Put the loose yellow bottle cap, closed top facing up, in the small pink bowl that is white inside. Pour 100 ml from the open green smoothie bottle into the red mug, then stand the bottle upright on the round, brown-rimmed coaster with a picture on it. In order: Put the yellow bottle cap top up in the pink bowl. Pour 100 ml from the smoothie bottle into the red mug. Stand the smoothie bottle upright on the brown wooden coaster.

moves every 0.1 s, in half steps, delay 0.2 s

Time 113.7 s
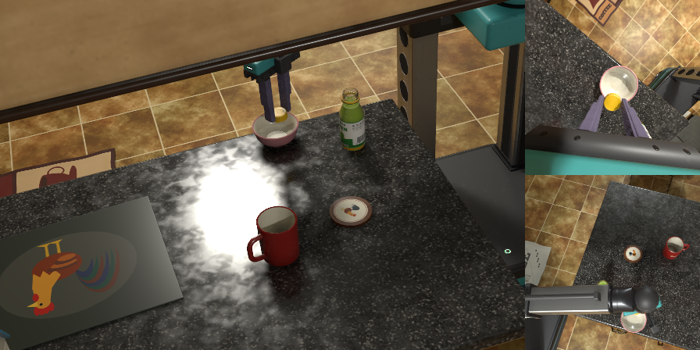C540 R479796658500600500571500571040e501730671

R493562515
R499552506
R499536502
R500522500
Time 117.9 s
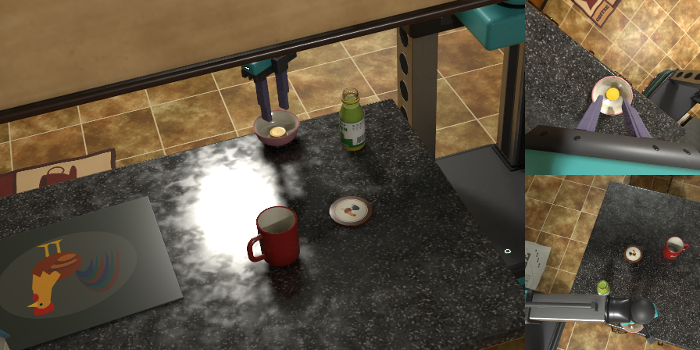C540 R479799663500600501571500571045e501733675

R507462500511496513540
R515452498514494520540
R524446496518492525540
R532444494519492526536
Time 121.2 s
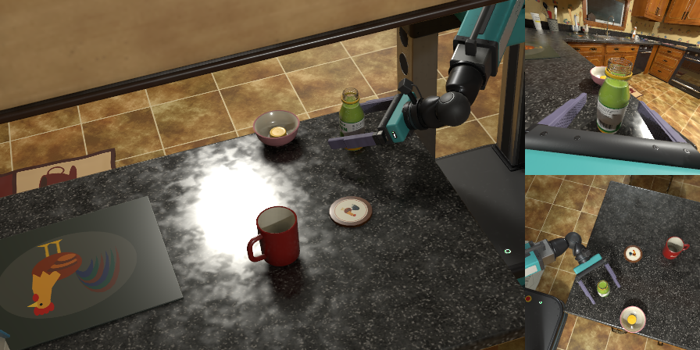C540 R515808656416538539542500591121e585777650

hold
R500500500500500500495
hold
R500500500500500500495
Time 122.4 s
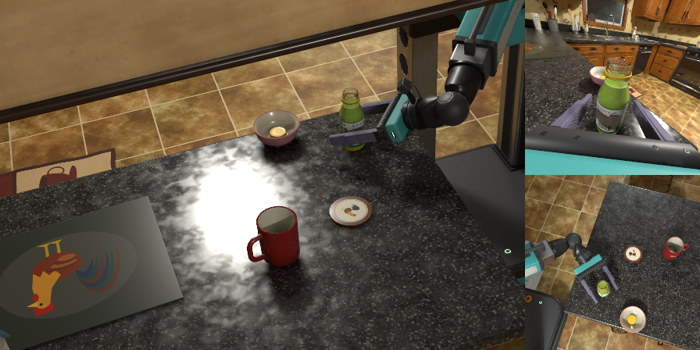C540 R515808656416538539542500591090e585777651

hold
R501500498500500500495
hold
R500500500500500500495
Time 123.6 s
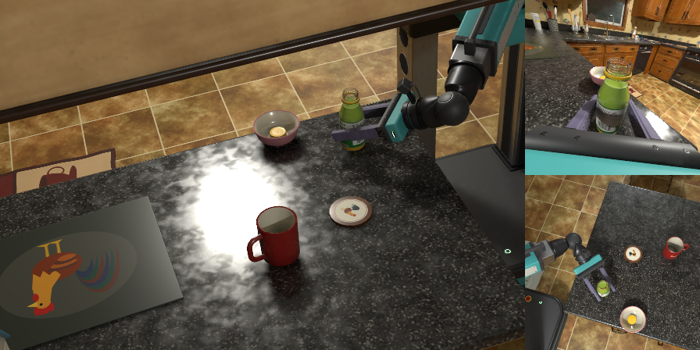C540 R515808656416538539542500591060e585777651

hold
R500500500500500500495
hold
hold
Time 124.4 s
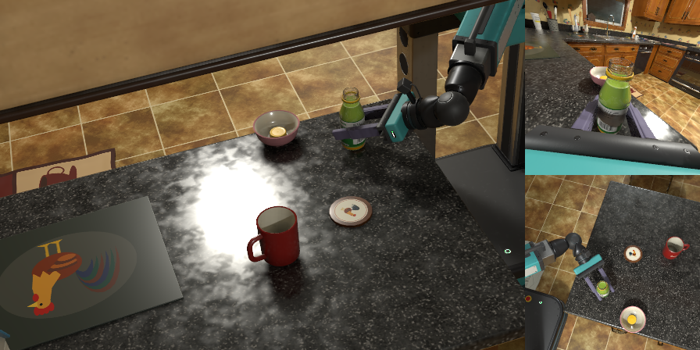C540 R515808656416538539542500591054e585777651

R498496499
R498490499
R498482499
R498474496
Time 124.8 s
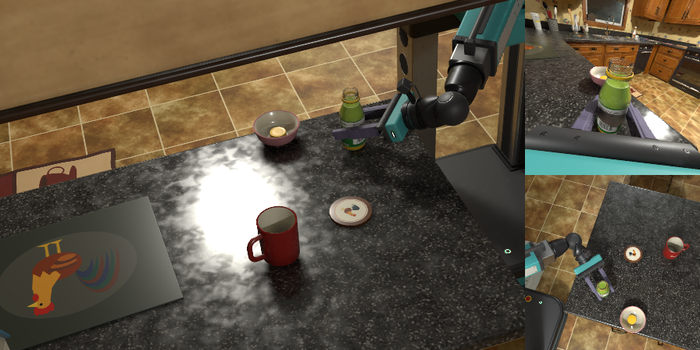C540 R514808656416538539542500591054e585776651

R495466492
R492460486
R483458478
R475462468502500501500
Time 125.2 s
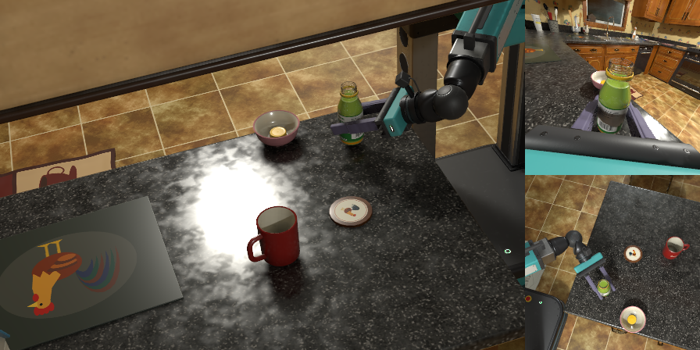C540 R513801654416538539542500591054e584771649

R467468461507496500500
R467476459514494497500
R466478456516492496500
R464480452518490497500
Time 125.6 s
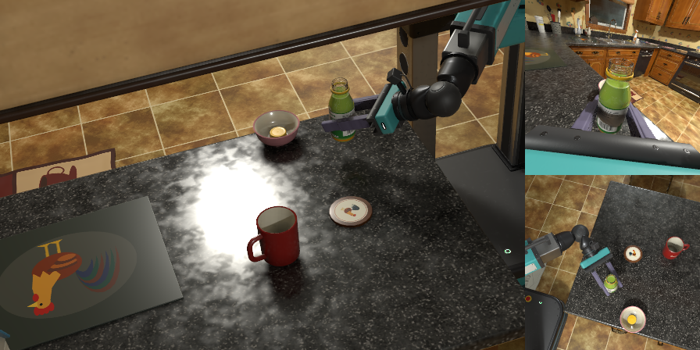C540 R507795647416537540540494591054e578766641

R464484452519490495500
R465490453519492495500
R465492453516492496500
R464494452516492496500
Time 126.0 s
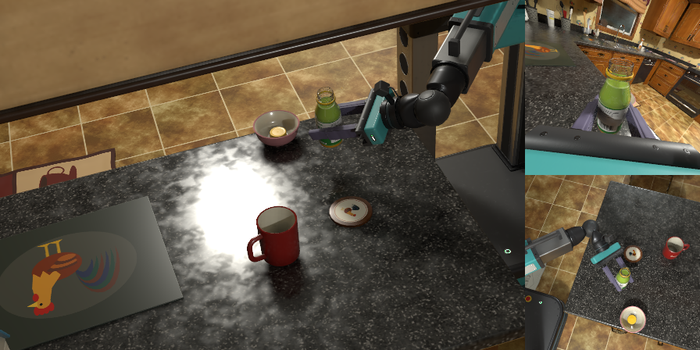C540 R499792637415535539535480592054e571765631

R464496452516492496500
R464498452516492496500
R464500452515492495500
R465500450515492495500
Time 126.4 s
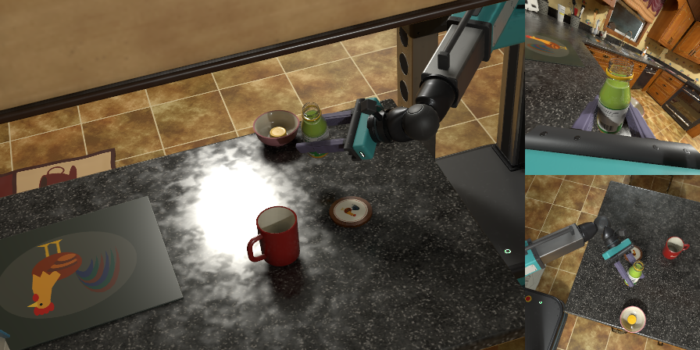C540 R491792627414533539529468590054e564766622

R466502449516492496500
R466504449516492496500
R466508449516492496500
R469508448516490496500
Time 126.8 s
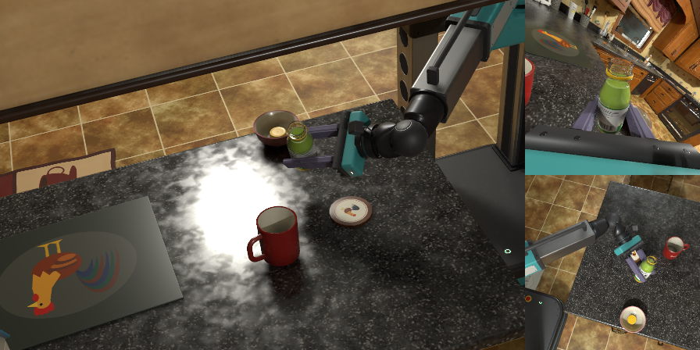C540 R484793616413531538523456587054e557768611

R470508449518490494500
R471506452518492494500
R475504457516492496500
R480504460514492497500
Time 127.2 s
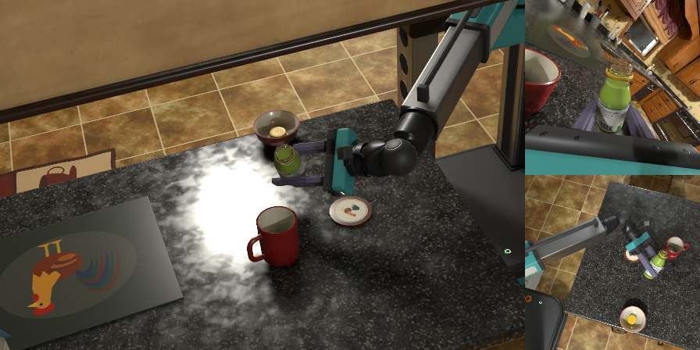C540 R477795606412530537516445582054e551771602

R488502467512494496500
R491502476509496496500
R497500486505496499500
R500500493
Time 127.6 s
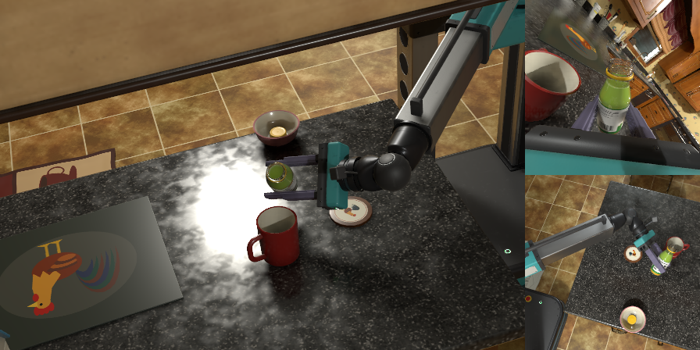C540 R473796599411529536511437577054e548773595

hold
R500498500501500498500
hold
R500496500500500500500
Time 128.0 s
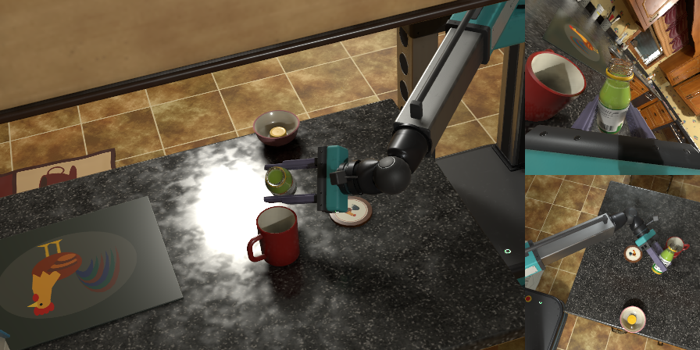C540 R473796598411529535509436576054e548773595

hold
hold
hold
hold
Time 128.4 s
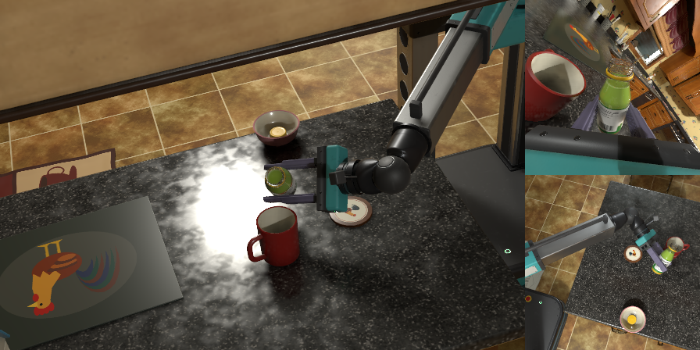C540 R473796597411529535509436576054e548773595

hold
hold
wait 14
R502498501504500500500
R502498504507500500500
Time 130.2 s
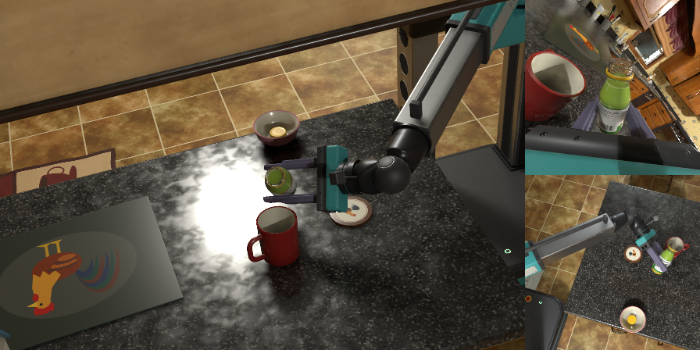C540 R473796597411529535509436576054e548773595

R501496503513500498500
R502496501515500498500
R501496498515500498500
R502496501515500498500
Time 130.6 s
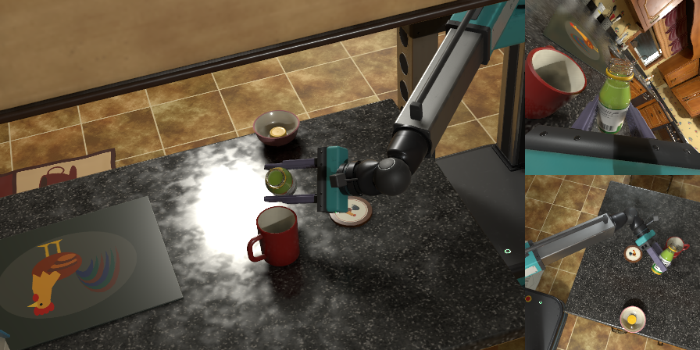C540 R473796598411527537509431571054e548774594

R501496503515500498500
R501496503514500499500
R500496500513500498500
R502496501513500498500
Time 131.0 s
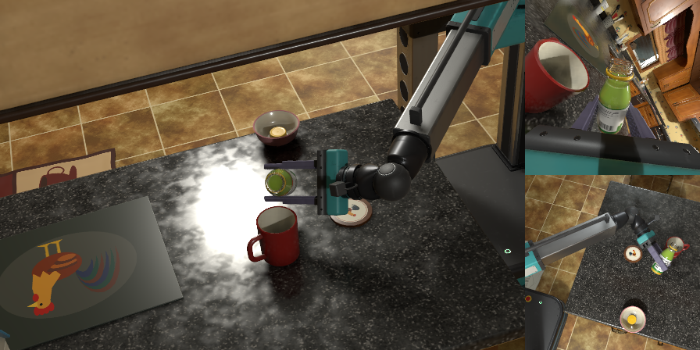C540 R473796598412524540507423563054e548776592

R502498501510500499500
R501498503510500499500
R499498502510500499500
R500496500510500499500
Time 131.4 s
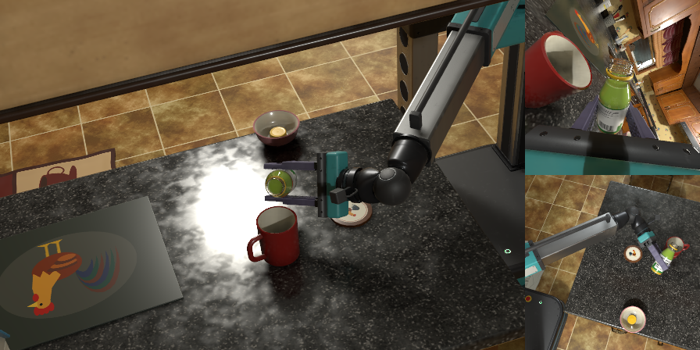C540 R473795598412521542507418556054e547777591

R502496501507500500500
R502496501507500500500
R502498501507500500500
R500496500505500499500
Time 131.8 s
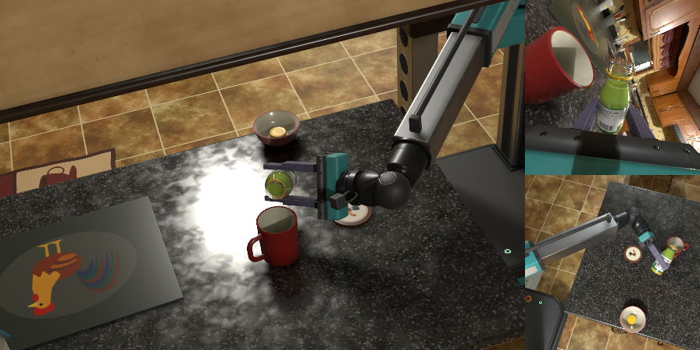C540 R473795598412519543506414551054e547778590

R500496500504500500500
R500496500504500500500
R502498501504500500500
R502498501503500499500
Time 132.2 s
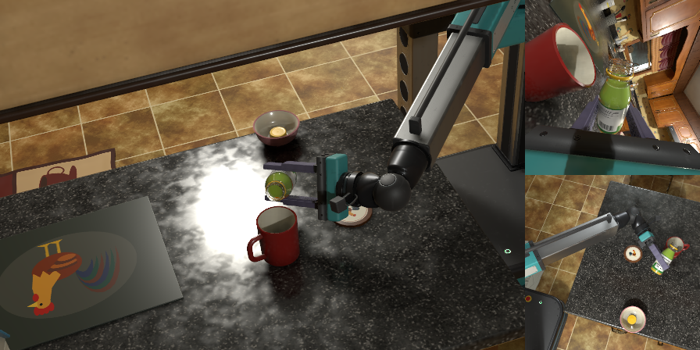C540 R473795599412517544506412547054e547779589

hold
hold
hold
hold
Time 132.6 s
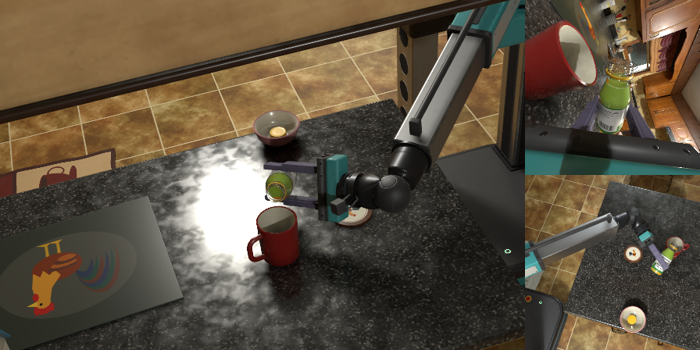C540 R474795599412517544506411545054e547780589

R500496500
hold
hold
hold
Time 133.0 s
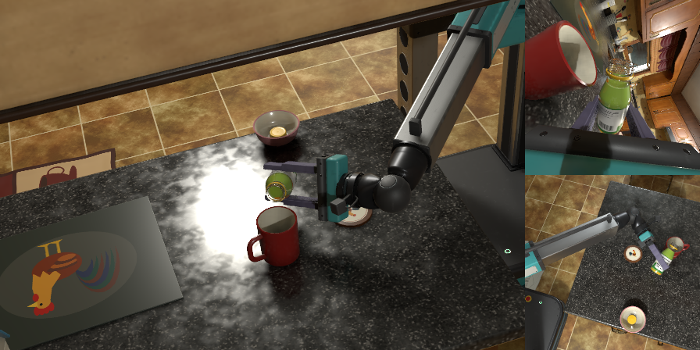C540 R473795599412517544506411545054e547779589

hold
hold
hold
hold
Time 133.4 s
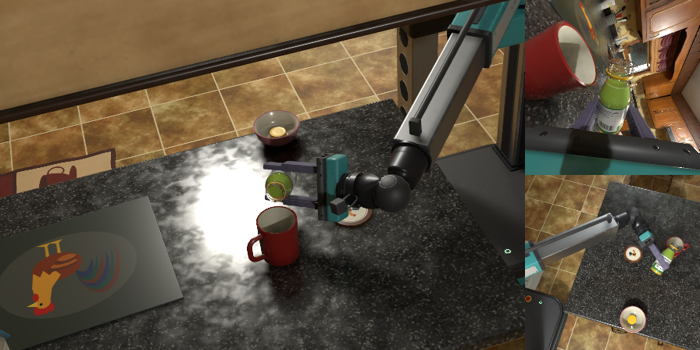C540 R473795599412517544506411545054e547779589

hold
hold
hold
hold
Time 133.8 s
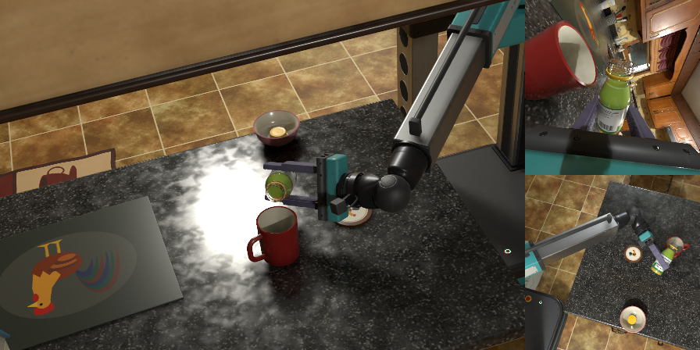C540 R473795599412517544506411545054e547779589

hold
hold
hold
hold
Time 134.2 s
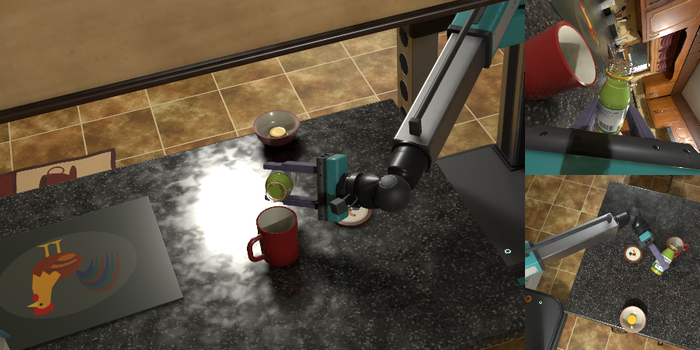C540 R473795599412517544506411545054e547779589

hold
hold
hold
hold
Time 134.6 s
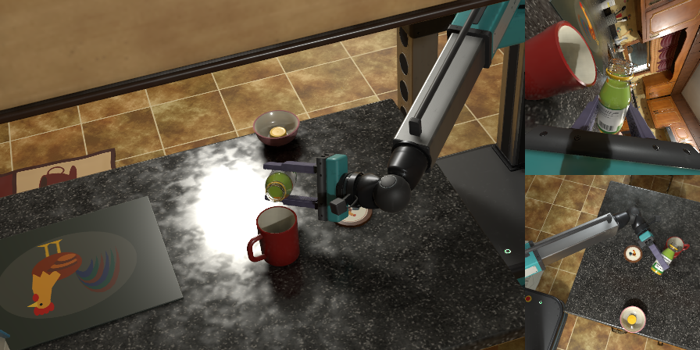C540 R473795599412517544506411545054e547779589

hold
hold
hold
hold
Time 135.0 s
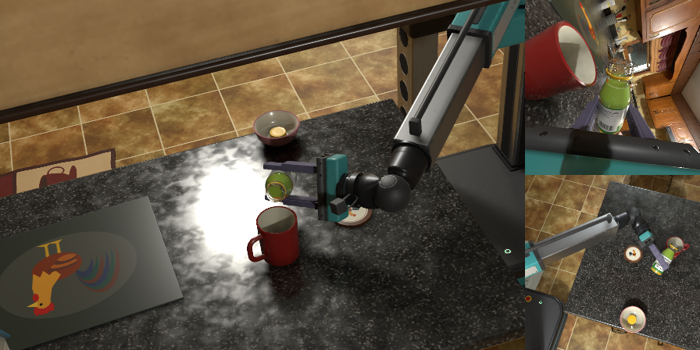C540 R473795599412517544506411545054e547779589

hold
hold
hold
hold
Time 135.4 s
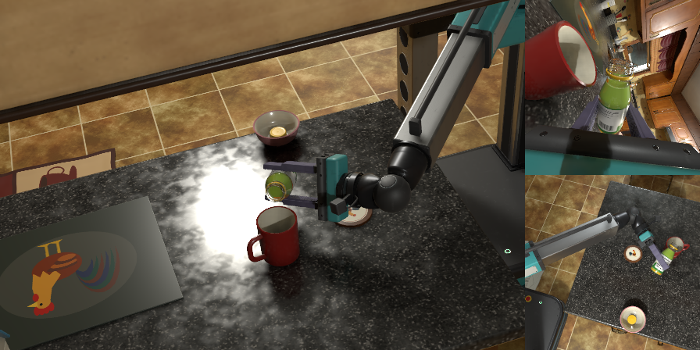C540 R473795599412517544506411545054e547779589

hold
hold
hold
hold
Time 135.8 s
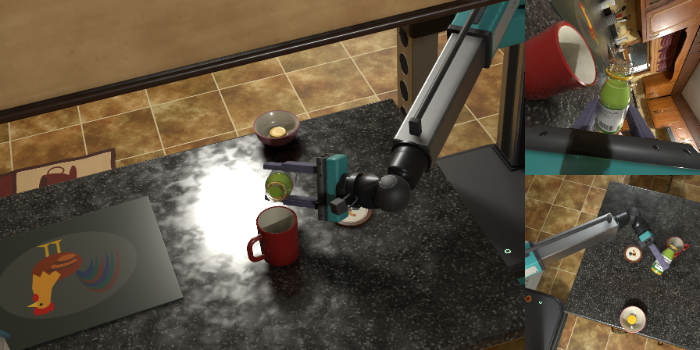C540 R473795599412517544506411545054e547779589

hold
hold
hold
hold
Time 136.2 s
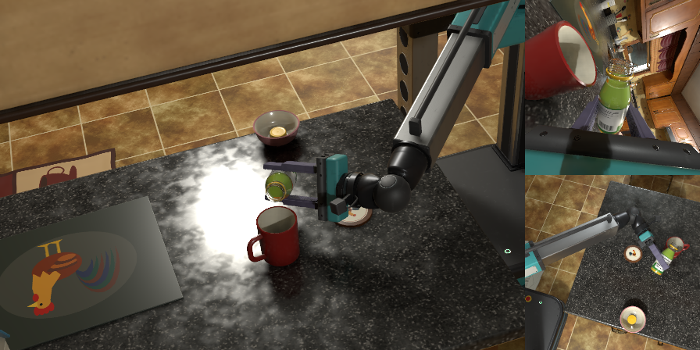C540 R473795599412517544506411545054e547779589

hold
hold
hold
hold
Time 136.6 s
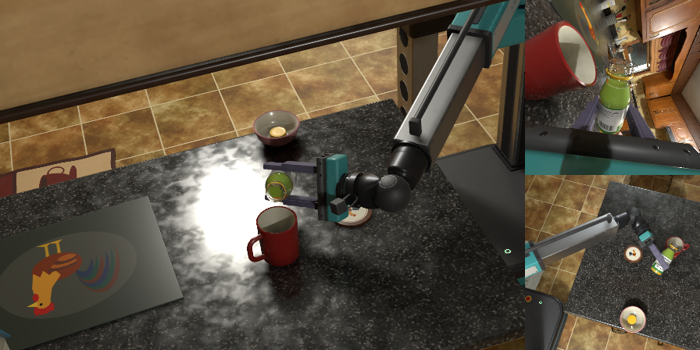C540 R473795599412517544506411545054e547779589

hold
hold
hold
hold
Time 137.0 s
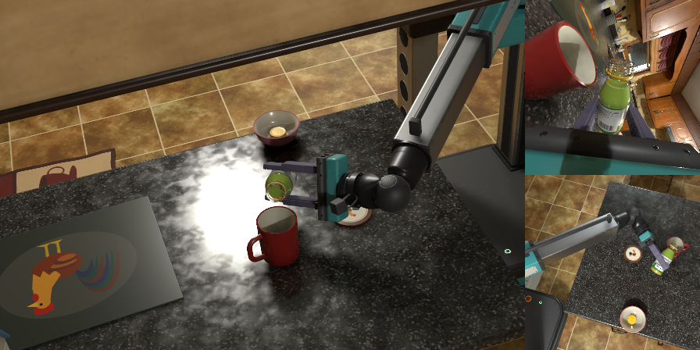C540 R473795599412517544506411545054e547779589

hold
hold
hold
hold
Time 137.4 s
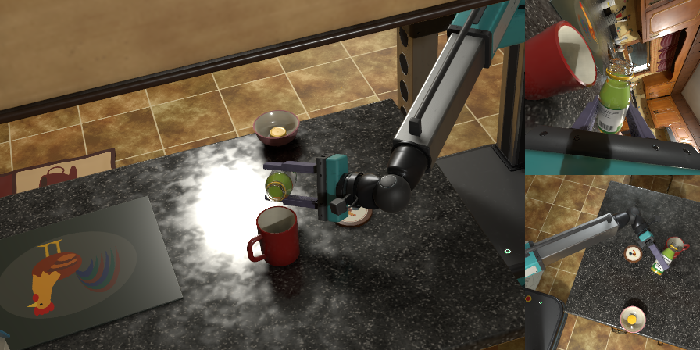C540 R473795599412517544506411545054e547779589

hold
hold
R500498500503500499500
R501498498505500499500
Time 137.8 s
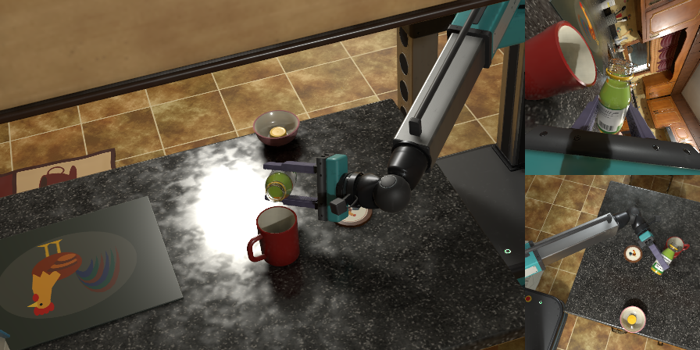C540 R473795599412517544506411545054e547779589

R502496501507500500500
R503494502507500500500
R502494504508500498500
R501494503510500499500
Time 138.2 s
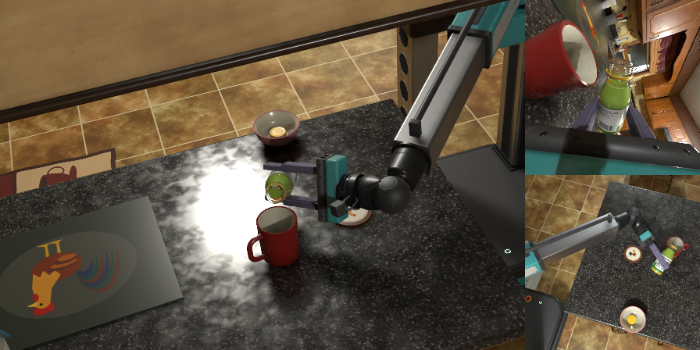C540 R474795599412516545505409542054e547780589

R499494502509500501500
R500494500507500500500
R502494501505500499500
R502494501505500499500
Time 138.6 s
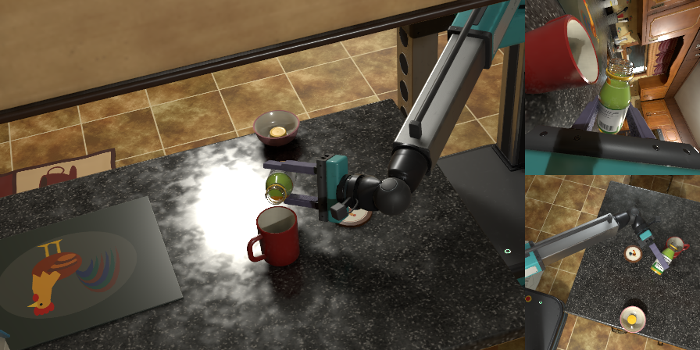C540 R473794599412513546505407536054e547781589

R502496501505500499500
R502496501504500500500
hold
R500498500503500499500
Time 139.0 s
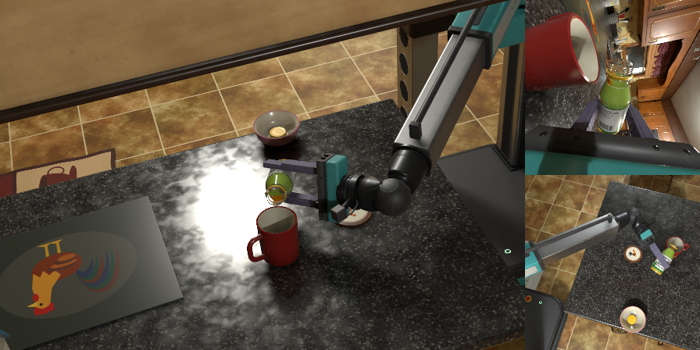C540 R474793599412512546504405532054e547781588

hold
R500498500500500500500
hold
hold
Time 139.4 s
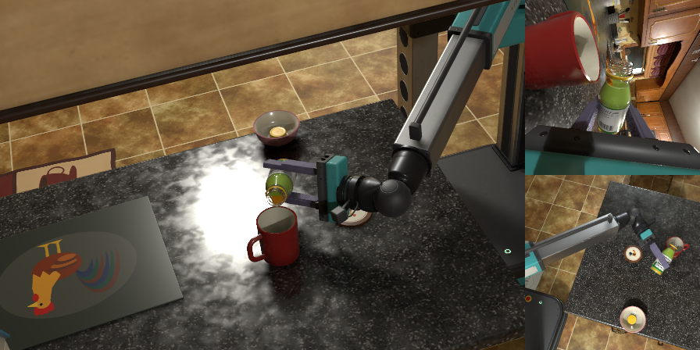C540 R474793599412512547504405530054e547781588

hold
hold
hold
hold
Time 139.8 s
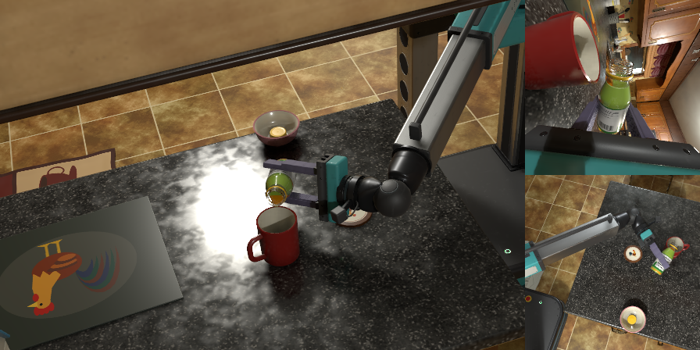C540 R474793599412512546504405531054e547781588

hold
hold
hold
hold
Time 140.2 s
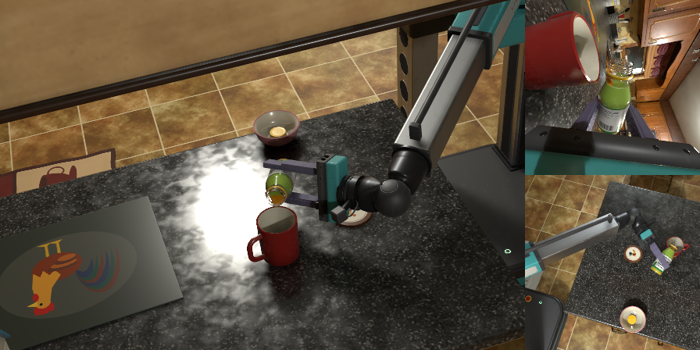C540 R474793599412512546504405531054e547781588

hold
hold
hold
hold
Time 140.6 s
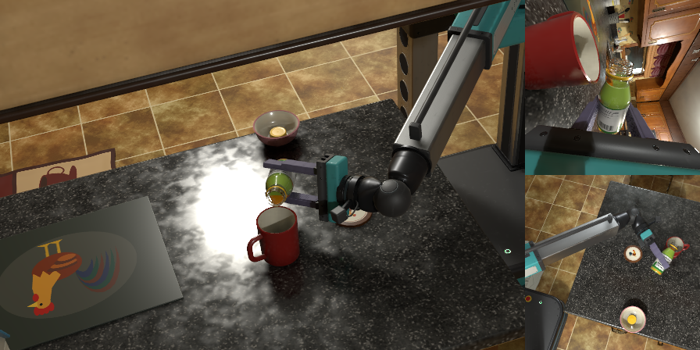C540 R474793599412512546504405531054e547781588

hold
hold
hold
hold
